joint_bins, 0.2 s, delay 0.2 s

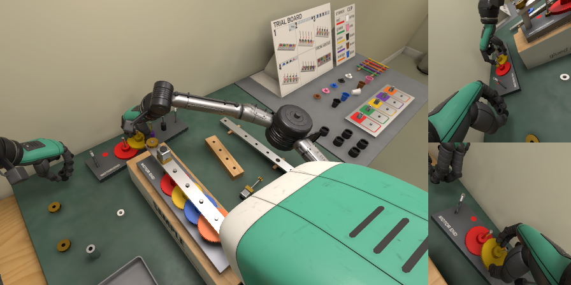R joints 120 14 -86 65 74 -68 33, 716 20 50, 0 -2 -100, 94 35 -1, 45, tips 15 17 124, 24 79 126, 7 75 125, -10 41 66, -21 39 60. L joints 109 38 -60 55 100 -89 -50, 692 246 70, 0 0 -100, -38 92 0, 9, tips 14 -33 124, 24 -55 126, 6 -57 125, -10 -43 56, -22 -41 51. Torso joints 81. Base. Camera 201 189 621, 48 -46 -75, -62 -78 8

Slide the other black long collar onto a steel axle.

129 127 128 126 130 127 127 84 128 128 128 128 128 128 128 127 128 128 128 127 128 128 127 127 128 128 128 128 129 127 0 128 128 128 128 128 128 128 128 128 128 128 128 128 128 128 129 128 128 128
